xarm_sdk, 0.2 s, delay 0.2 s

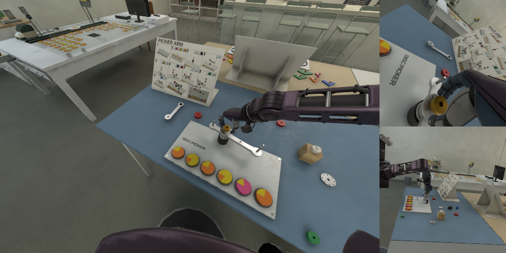R 469 -76 110, -1 -1 -100, 67 74 -1, 35, tips 12 15 105, 20 63 105, 6 63 105, -9 34 56, -18 33 50. Base. Camera 126 13 511, 62 12 -78, 19 -98 0
arm.set_servo_cartesian([468.6, -75.7, 109.8, -179.4, 0.0, 137.7])
arm.set_gripper_position(372)
arm.move_thumb(12.4, 15.2, 104.6)
arm.move_index(19.6, 62.7, 105.2)
arm.move_middle(5.7, 63.4, 105.2)
arm.move_ring(-8.7, 33.6, 55.7)
arm.move_little(-17.7, 33.1, 50.1)
base.move(0.0, 0.0, 0.0)

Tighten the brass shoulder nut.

arm.set_servo_cartesian([470.8, -76.2, 109.8, -179.7, 0.1, 171.1])
arm.move_thumb(12.2, 14.6, 104.6)
arm.move_index(19.6, 62.6, 105.2)
arm.move_middle(5.4, 63.5, 105.2)
arm.move_ring(-8.8, 33.6, 55.8)
arm.move_little(-17.9, 33.4, 49.5)
base.move(-0.1, 0.0, 0.0)
